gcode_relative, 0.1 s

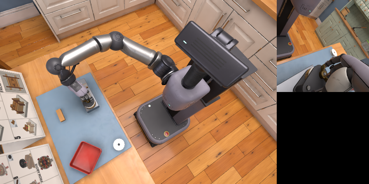R 496 -210 908, 0 0 -100, -34 94 0, 43, tips 12 2 104, 12 79 105, 5 37 63, -9 34 55. Base. Camera 442 142 1640, -23 -31 -92, -87 49 6

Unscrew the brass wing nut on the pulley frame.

G91 G1 X4.9 Y-6.4 Z1.1 A0.0 B-0.2 C-2.4 S42.1
M100 (index) 0.2 -1.2 -0.3
